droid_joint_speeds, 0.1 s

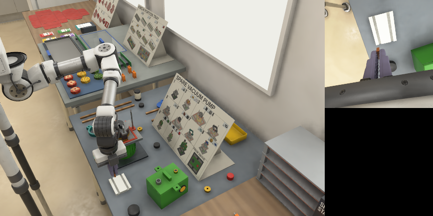R joints 2 98 101 117 88 77 -28, 458 -374 120, 0 0 -100, 100 -1 0, 5. Torso joints 681. Base. Camera 300 -1105 953, 37 71 -60, 88 -48 -3

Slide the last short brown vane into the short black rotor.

[-0.09, 0.27, -0.42, 0.01, -0.43, 0.24, 0.08, 1.00, 0.000, 0.000, 0.000, 0.00]
